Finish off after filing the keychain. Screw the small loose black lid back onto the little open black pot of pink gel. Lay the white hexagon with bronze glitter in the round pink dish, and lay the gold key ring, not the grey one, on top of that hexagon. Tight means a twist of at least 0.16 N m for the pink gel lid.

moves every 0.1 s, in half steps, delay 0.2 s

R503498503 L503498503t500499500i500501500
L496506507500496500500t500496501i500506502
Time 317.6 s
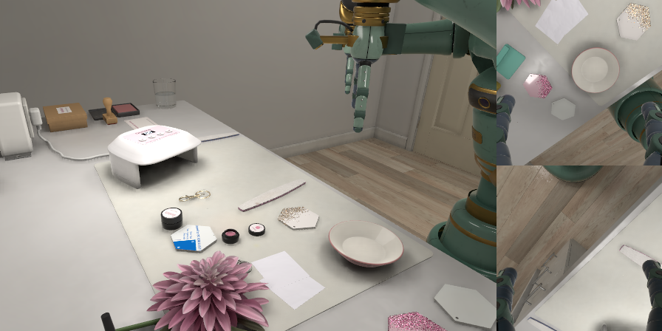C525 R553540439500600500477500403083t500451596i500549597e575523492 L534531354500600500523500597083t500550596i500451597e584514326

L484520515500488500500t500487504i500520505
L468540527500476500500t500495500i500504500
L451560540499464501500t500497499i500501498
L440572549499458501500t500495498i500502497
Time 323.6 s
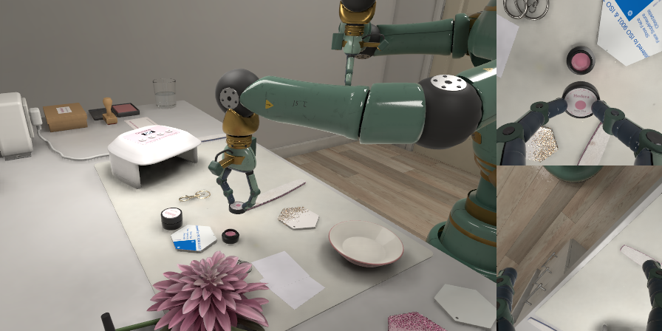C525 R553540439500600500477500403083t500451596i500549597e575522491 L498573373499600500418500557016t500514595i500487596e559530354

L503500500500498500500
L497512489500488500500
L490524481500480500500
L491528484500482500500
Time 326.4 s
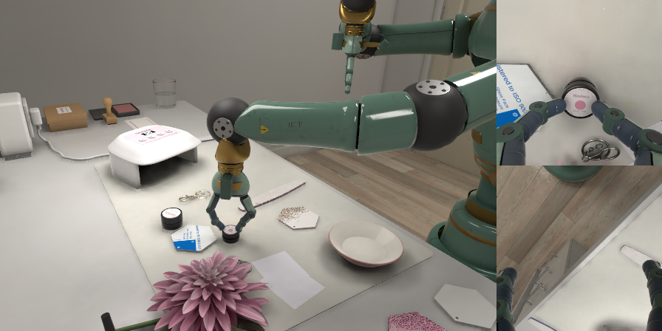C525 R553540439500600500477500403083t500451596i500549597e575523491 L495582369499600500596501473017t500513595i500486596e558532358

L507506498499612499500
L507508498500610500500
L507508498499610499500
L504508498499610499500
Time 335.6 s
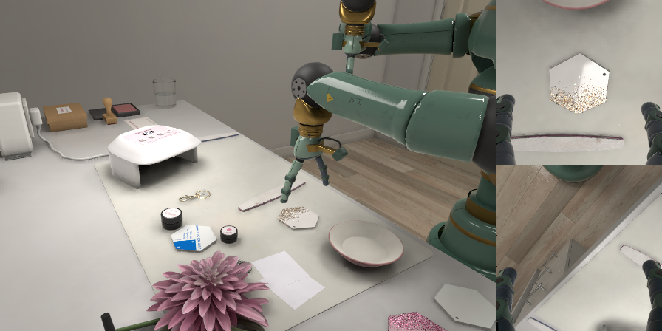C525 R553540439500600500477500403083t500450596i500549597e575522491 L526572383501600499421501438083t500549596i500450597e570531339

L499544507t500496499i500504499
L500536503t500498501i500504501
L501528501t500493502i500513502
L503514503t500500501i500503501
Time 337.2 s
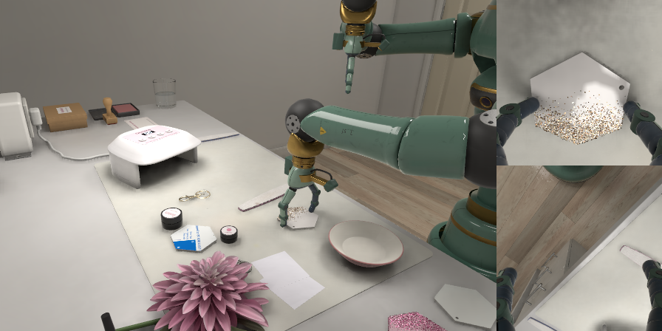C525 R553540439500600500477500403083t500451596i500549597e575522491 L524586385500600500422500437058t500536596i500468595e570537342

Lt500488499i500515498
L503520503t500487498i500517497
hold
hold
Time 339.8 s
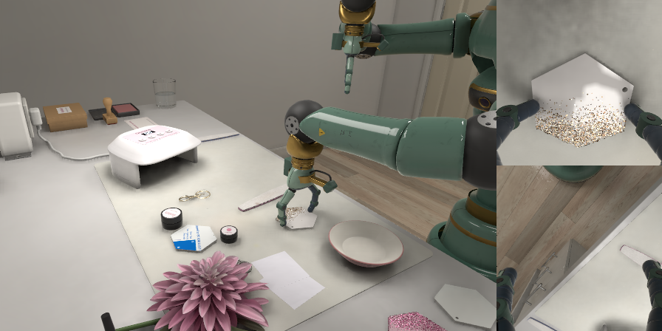C525 R552540439500600500477500403083t500450596i500549597e575522491 L524586385501600500422500437054t500534593i500469592e570537342

L504488501t500505502i500495503
Li500494503
L501496501t500501500i500495502
Lt500501500i500496501
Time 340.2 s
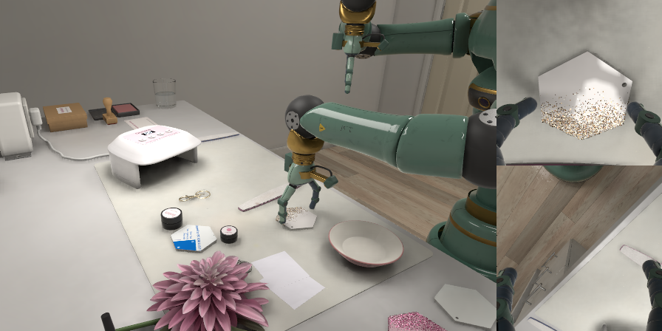C525 R553539439500600500477500403083t500450596i500549597e575522491 L524584385501600500422501437063t500539595i500465595e570536341

Li500497500
Lt500501500
Lt500501500
L503500500
L501504499
L501508496499500501500
hold
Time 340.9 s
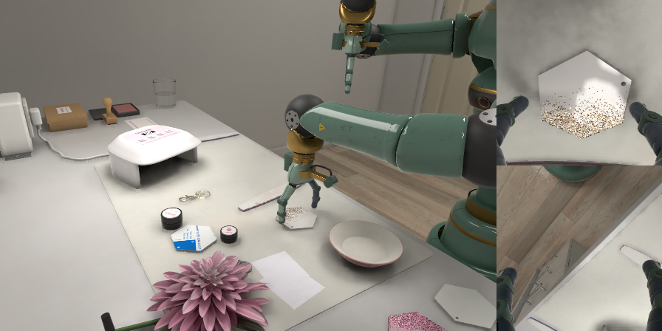C525 R553540439500600500477500403083t500450596i500549597e575522491 L524585385501600500422501437070t500541595i500460596e570536341

hold
hold
L500504500500498500500
L499508501
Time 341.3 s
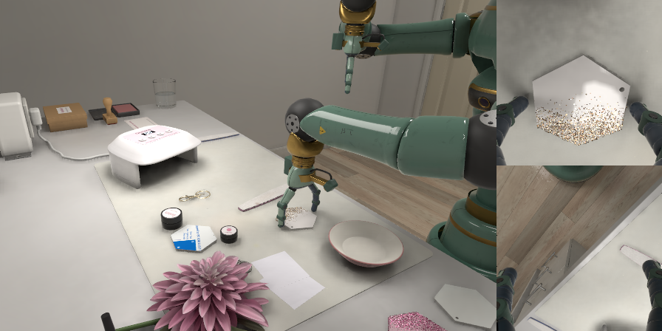C525 R553540439500600500477500403083t500451596i500549597e575522491 L524586384500600500422500438070t500541595i500460596e570537341

L500510503
L502512504t500497497i500505496
L502514504t500491494i500513490
Lt500487490
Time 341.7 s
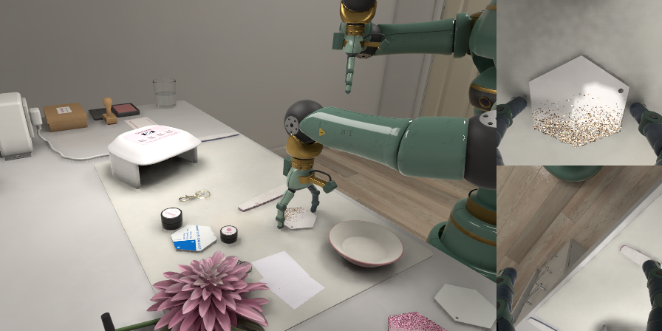C525 R553539439500600500477500403083t500450596i500549597e575522491 L524586384500600500422500437071t500541594i500459594e570537342

L503510503t500486492i500513493
L504508504t500490497i500501501
R504498501 Lt500496504i500507501
Lt500494505i500511500
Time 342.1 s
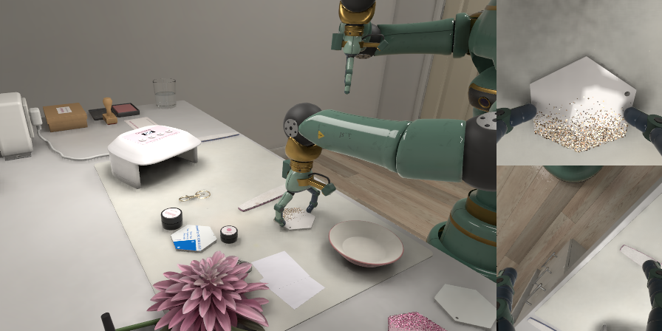C525 R553540439500600500477500403083t500451596i500549597e575522491 L523588384500600499423499437055t500534588i500468587e570537342

Lt500493504i500512499
Lt500490501i500514496
Lt500488498i500515495
Lt500487498i500516494
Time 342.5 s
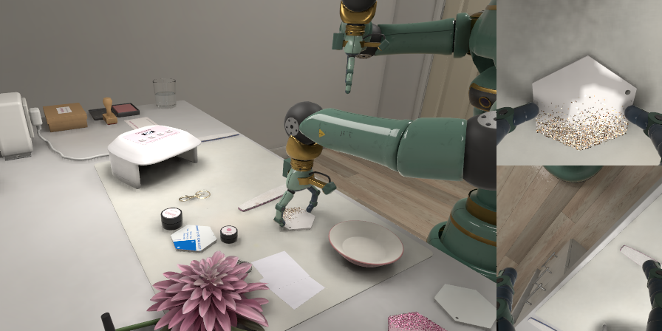C525 R553540439500600500477500403083t500450596i500549597e575522491 L523587384499600499423499437055t500536591i500469588e570537342

hold
hold
L504488501
L504468501
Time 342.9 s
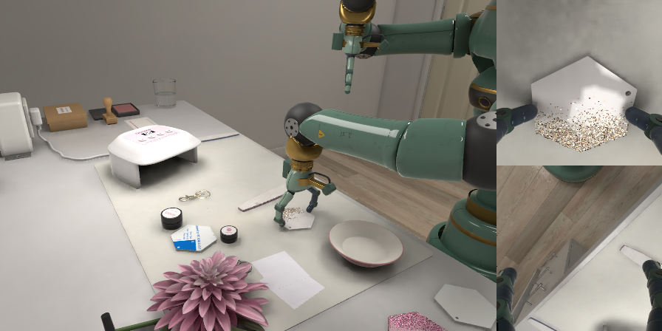C525 R553540439500600500477500403083t500450596i500549597e575522491 L523587384499600499423499437056t500535589i500469587e570537342

L506450500
L511444494
L524448479
L540456461
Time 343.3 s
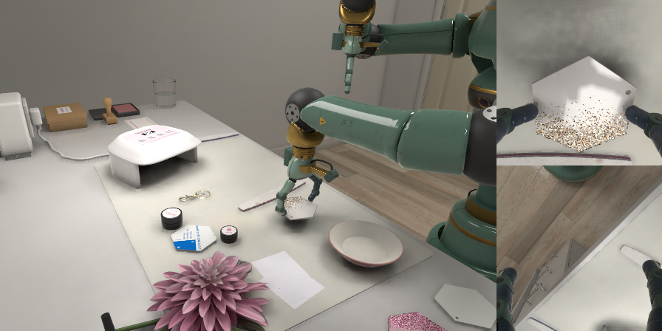C525 R553540439500600500477500403083t500450596i500549597e575522491 L524578383500600500422500437056t500536590i500469587e570534340

L556474446t500485498i500516496
L566492435
L567500434
L562506440
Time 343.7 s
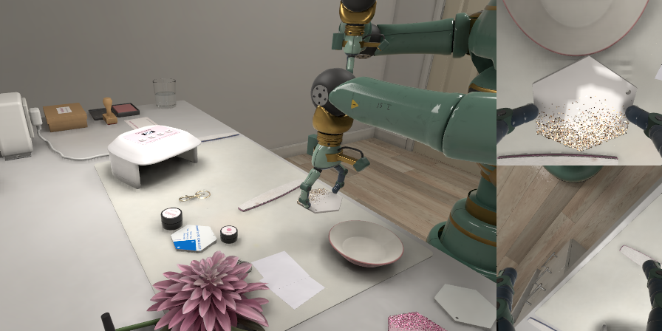C525 R553540439500600500477500403083t500450596i500549597e575522491 L535573372500600500422500437056t500536591i500470587e581527329

L547516456
L531522471
L516514485
hold
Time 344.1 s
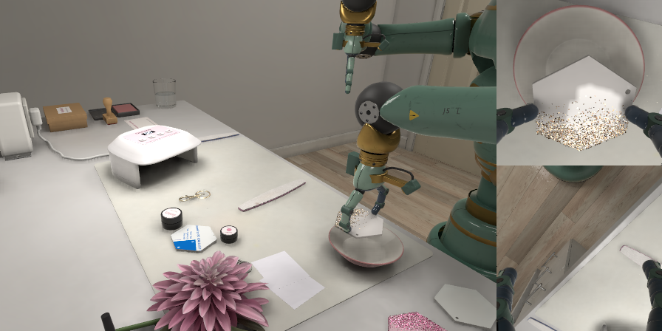C525 R553540439500600500477500403083t500450596i500549597e575522492 L545576362500600500422500437055t500536591i500469587e592520322

hold
hold
L504516504
L507532504
L506530503
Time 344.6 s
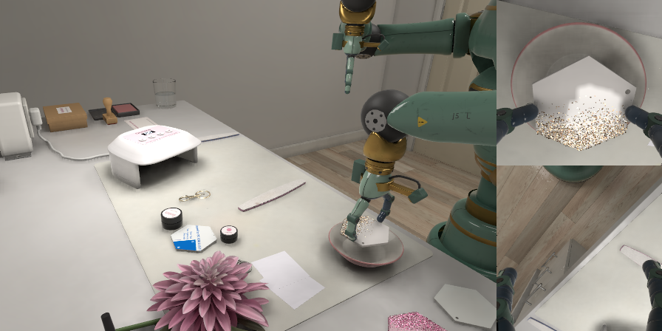C525 R553540439500600500477500403083t500451596i500549597e575522492 L546577361500600500422500437056t500536591i500469587e593520321

L504522501t500490498i500512498
Lt500496500i500504500
L501498501t500501501i500499501
L501492501t500504504i500497503
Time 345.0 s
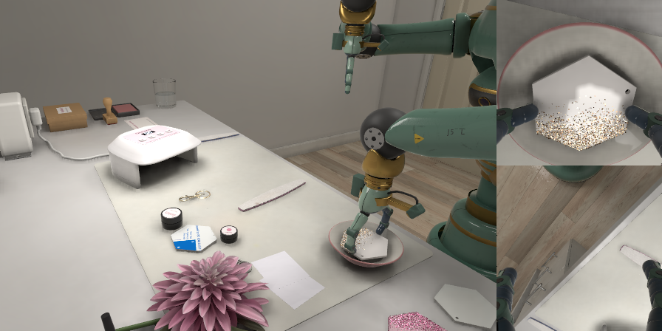C525 R553540439500600500477500403083t500450596i500549597e575522492 L547583361500600500422500437056t500535590i500469587e592521322

L501488501t500503503i500499501
L503486500t500505504i500493506
L503486500t500505503i500490507
L501490501i500491507
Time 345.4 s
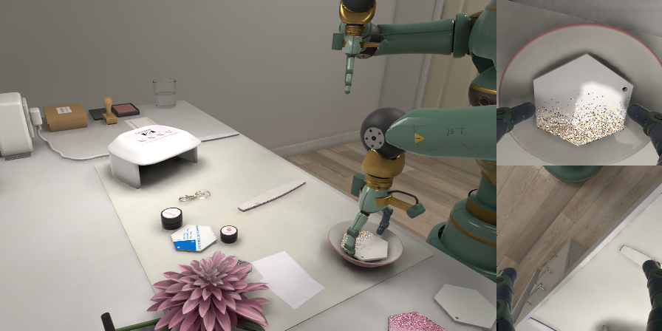C525 R553540439500600500477500403083t500450596i500549597e575522491 L547582361500600500422500437061t500539594i500467589e593521322

hold
hold
hold
hold
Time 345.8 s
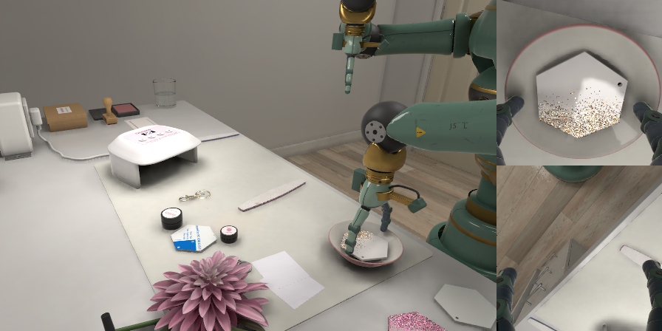C525 R553540439500600500477500403083t500451596i500549597e575522492 L547580361500600500422500437076t500543596i500457596e593520321

L503478503
L497458506500496500500t500498500i500502500
L474454523500482500500t500494501i500508501
L449460543500464500500t500492501i500512501
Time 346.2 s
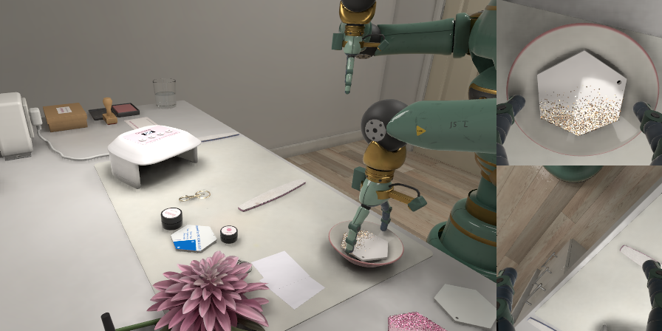C525 R553540439500600500477500403083t500450596i500549597e575522492 L547577361501600500423500437075t500543596i500457597e593519321

L427476561500450500500t500496496i500503496e423546547
L413492573499440501500t500501500i500501500e409544566
L409498577499436501500t500496500i500506499
L411500576500436500500t500499496i500500494
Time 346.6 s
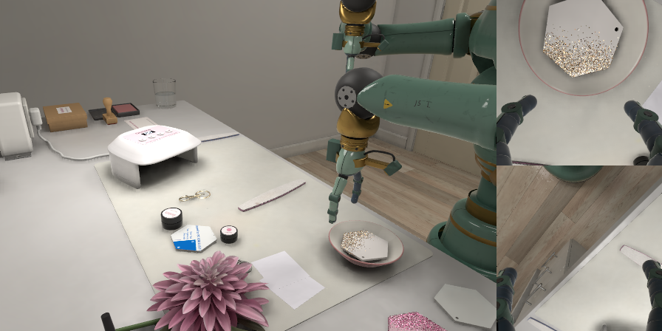C525 R553540439500600500477500403083t500451596i500549597e575523491 L533571372501600500445500416060t500537595i500466596e577528331

L411500576500436500500t500496493i500500494
L411500576499436501500t500497491i500503490
L413500573500438503500t500493492i500501495
L419498567500444503500t500493495i500503496
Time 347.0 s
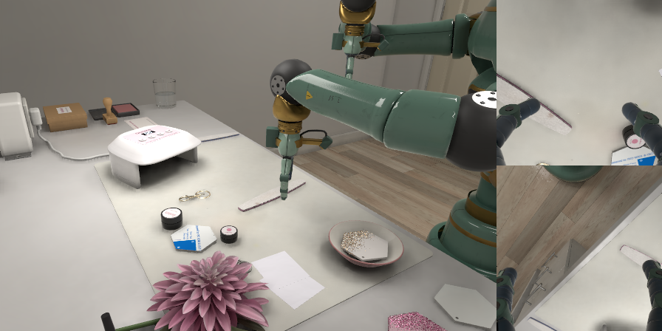C525 R553540439500600500477500403083t500450596i500549597e575523491 L513571389501600500492500400056t500534591i500467592e560533353

L438498552499458501500t500499498i500503497
L462500533500472500500t500497499i500504498
L484500515500484500500t500498499i500503498
hold
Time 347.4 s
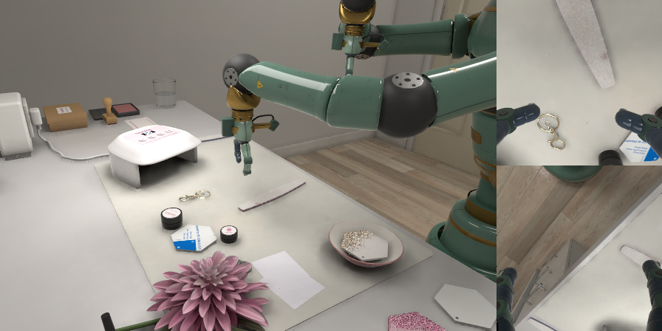C525 R553540439500600500477500403083t500450596i500549597e575523491 L496572402501600500529500404046t500529585i500472586e552531374

L503498500
hold
hold
hold
hold
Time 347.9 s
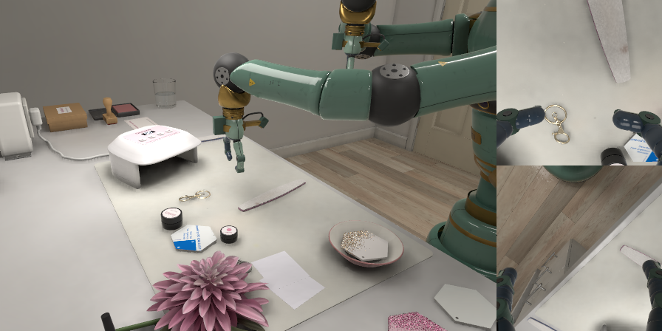C525 R553540439500600500477500403083t500450596i500549597e575523491 L495572403501600500533500406041t500526584i500474585e552530376

L507498498
hold
hold
hold
R503500500 L504496501
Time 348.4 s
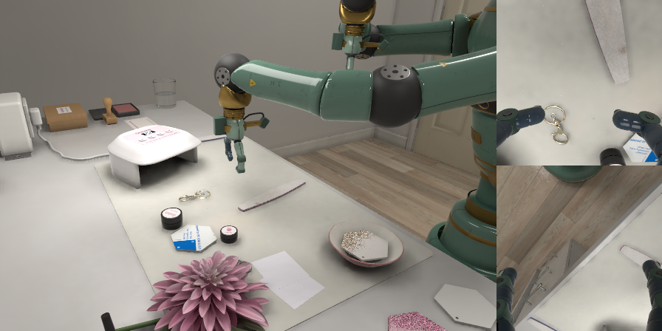C525 R553540439500600500477500403083t500450596i500549597e575523491 L495572403501600500533500406041t500526584i500474585e552530375

R503504500
R501510501e499510501 Le497504500
R503514503e499520504 L506496500
R501518501e497522500 Le496512499
R503524500e496524502 Le494516500
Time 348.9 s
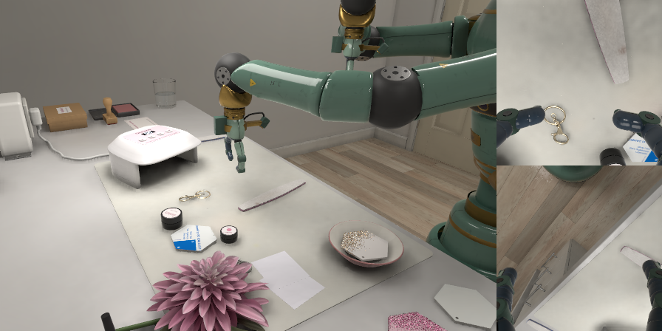C525 R553542439500600500477500403083t500450596i500549597e575525492 L495572402501600500533500406041t500526584i500474585e552531374

R503528500e496530502 L503496500e493520499
R501530501e494534500 Le493520499
R501534501e493538502 Le493522499
R504538501e495540503 Le492524500
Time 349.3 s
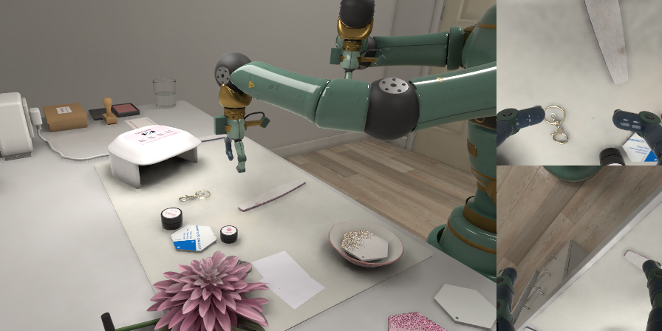C525 R552549439500600500477500403083t500450596i500549597e574531492 L495571402500600500533500406041t500526584i500474585e551535372

R504538501e493542502 Le492524500
R503540500e493544502 Le492524500
R503540500e493544502 Le490526502
R501540501e492542503 Le490524502
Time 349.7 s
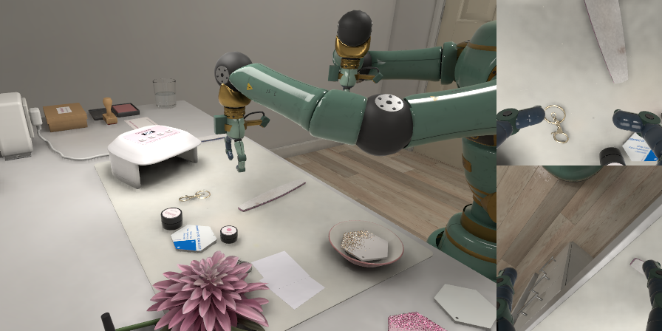C525 R553558439500600500477500403083t500450596i500549597e572541492 L495571402501600500533500406041t500526584i500474585e549541371

R501540501e492544503 Le489524503
R503538500e492542503 Le490524505
R503536500e493540502 Le490524505
R504534501e493538502 Le492520506
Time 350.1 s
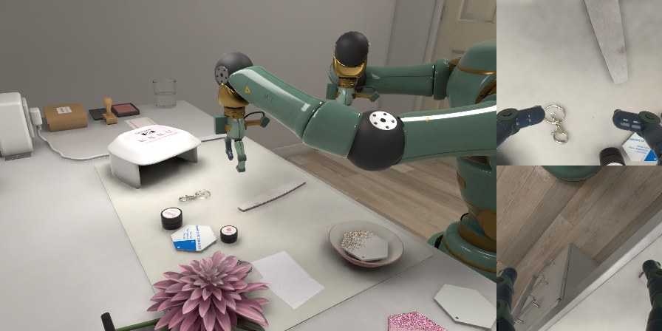C525 R552567439500600500477500403083t500450596i500549597e570550493 L495571402501600500533500406041t500526584i500474585e547547371

R504530501e495534503 L504500501e492518506
R501526501e495528503 Le493516505
R501522501e496524502 Le493514507
R503516500e496520502 L501500501e495512506
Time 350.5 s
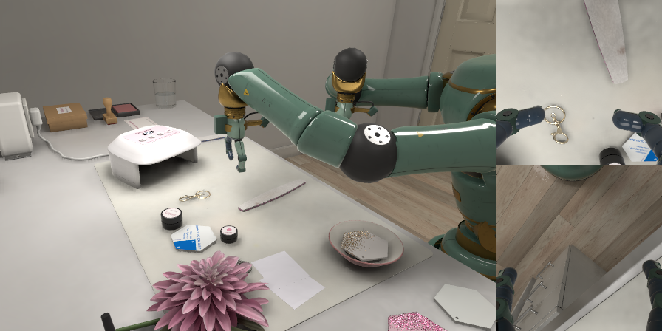C525 R553574439500600500477500403083t500450596i500549597e569556493 L495571403500600500533500406041t500526584i500474585e545550371

R503512500e497514500 Le496508507
Re499510501 L503500500
hold
hold
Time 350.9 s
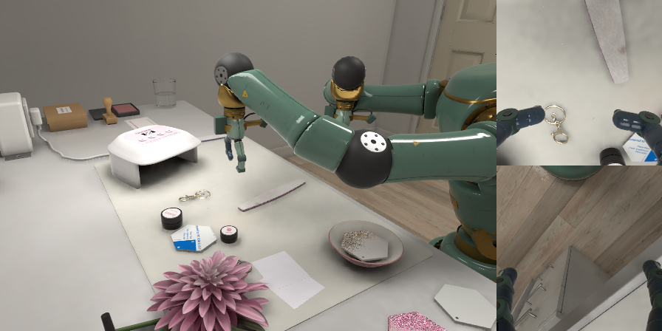C525 R553577439500600500477500403083t500450596i500549597e568560494 L495571403500600500533500406041t500526584i500474585e544553371

L501502501
L487512502500500503500
L471522506497500506500e497492524
L458530508496500507500e495488539
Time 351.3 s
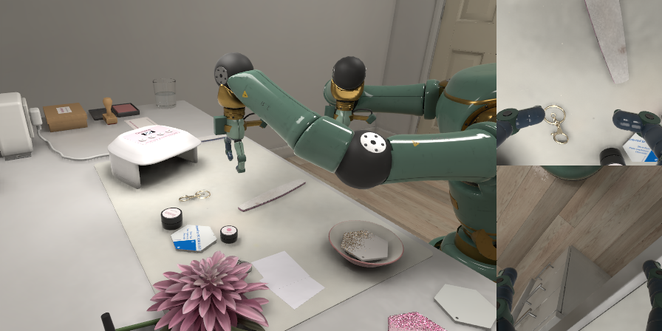C525 R553577439500600500477500403083t500450596i500549597e568560494 L494573403500600500533500406041t500526584i500474585e544553372

L451536507498500509500e490488553
L455542505499500507500e492498560
L465540506499500504500
L479538505
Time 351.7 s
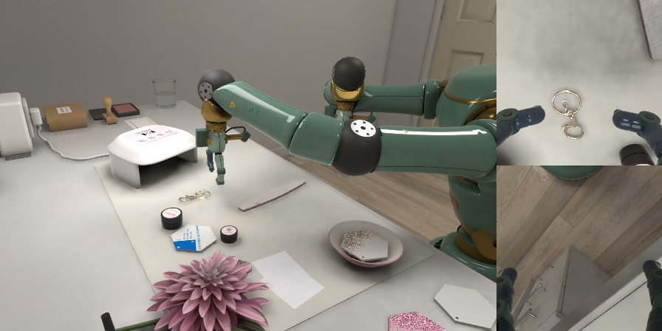C525 R553577439500600500477500403083t500450596i500549597e568560494 L483581404495600498533500406041t500526584i500474585e543551381

L493532502499500501500
L500522500
L503514500
hold
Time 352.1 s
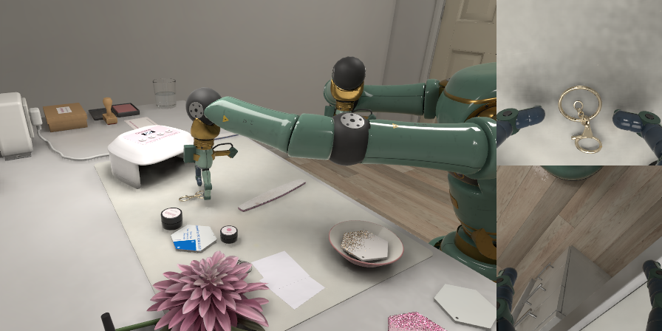C525 R553577439500600500477500403083t500450596i500549597e568560494 L479588405494600498533500406041t500526584i500474585e543551389

L508500500
hold
Li500500501
hold
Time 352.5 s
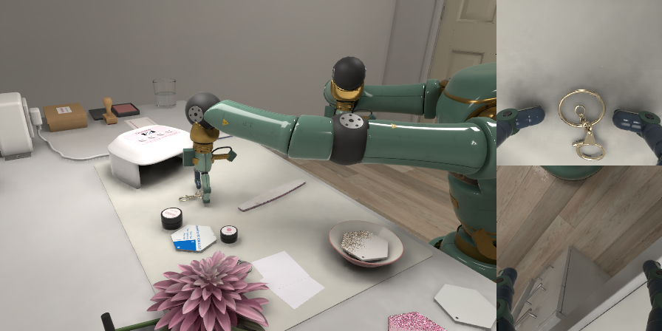C525 R553577439500600500477500403083t500450596i500549597e568560494 L479589405494600498533500406041t500526584i500474584e543552390

hold
L508500500
L511502499
Lt500495500i500505500
hold
L508500500
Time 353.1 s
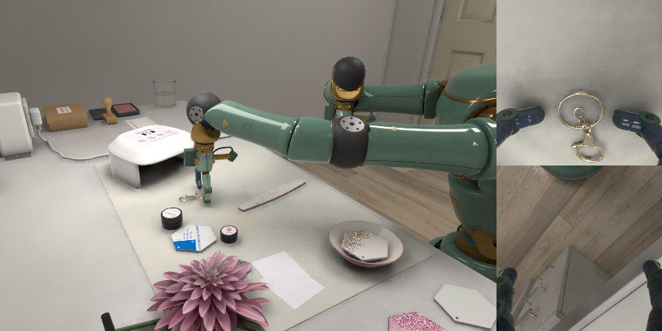C525 R553577439500600500477500403083t500450596i500549597e568560494 L479589405494600498533500406040t500525584i500474584e543553387

Li500505500
Lt500499500i500505500
Lt500503500
Lt500504500i500505500
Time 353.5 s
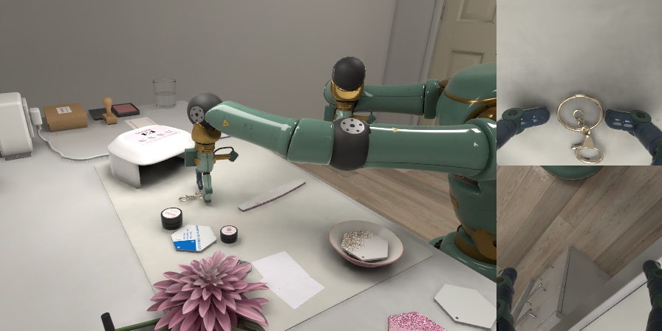C525 R553577439500600500477500403083t500450596i500549597e568560494 L480589405494600498533500406032t500521584i500478584e543553387

L506502500i500504501
Li500504501
Li500504501
R503500500 L505502497i500504501
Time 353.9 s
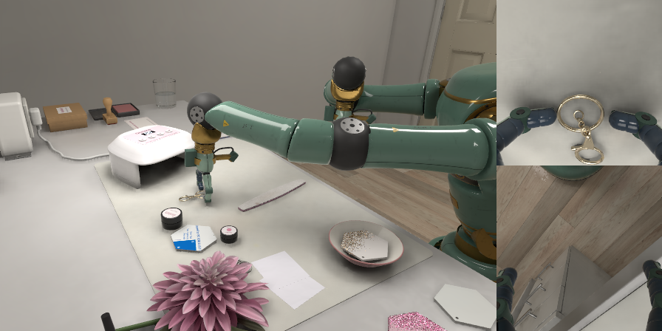C525 R553577439500600500477500403083t500450596i500549597e568560494 L479589405494600498533500406031t500524584i500482584e543553387

Li500505501
hold
Li500505501
Lt500499501i500501501
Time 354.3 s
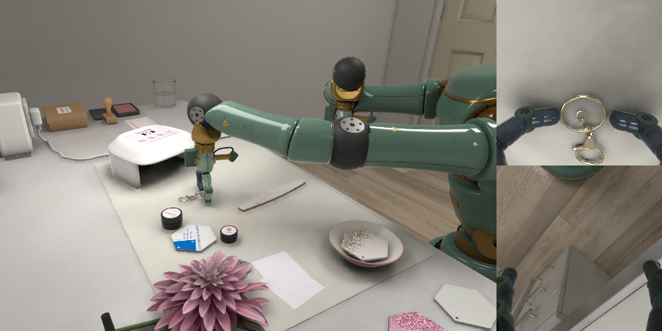C525 R553577439500600500477500403083t500450596i500549597e568560494 L479589405494600498533500406029t500524584i500484584e543553388

Lt500495500i500504499
Lt500492499i500507497
hold
Lt500494499i500506498
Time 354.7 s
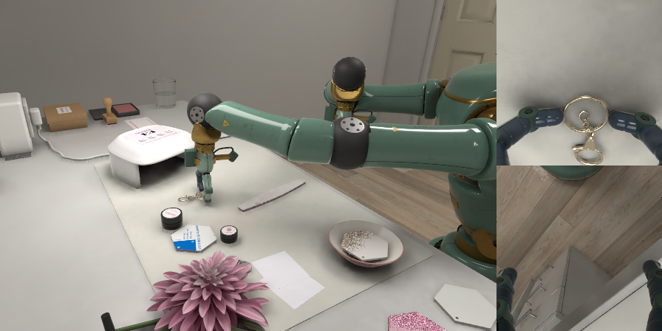C525 R553577439500600500477500403083t500450596i500549597e568560494 L479589405494600498533500406026t500522584i500486584e543553387

Li500507497
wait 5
L506492500
L507482501
L511468499
L515458498
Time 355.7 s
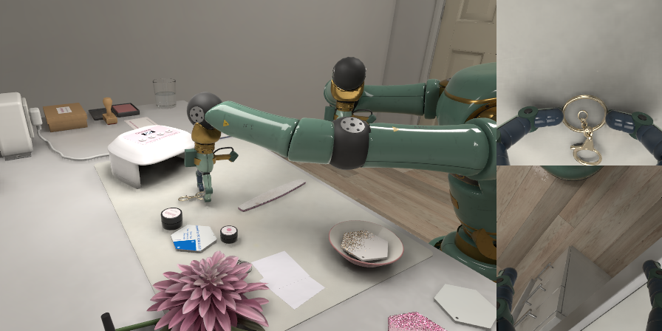C525 R553577439500600500477500403083t500450596i500549597e568560494 L479588405494600497533499406025t500521584i500485584e543552387

L520450499
L524444497
L532444491500502500500
L542448483500504500500
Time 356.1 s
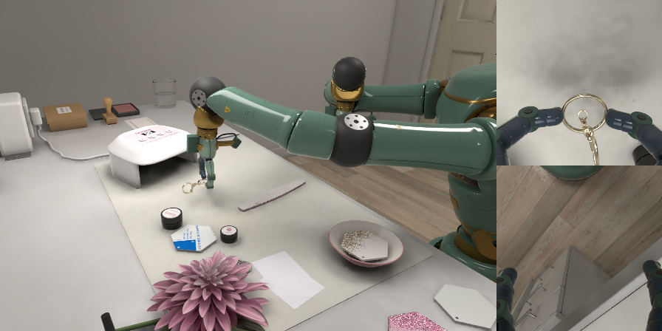C525 R553577439500600500477500403083t500450596i500549597e568560494 L481580404494600498533500406025t500521585i500485584e543550384

L556464470500508500500e510496426
L573482455501514499500e521496401
L581494449500516497500e537496396
L583496449500516497500e540486407
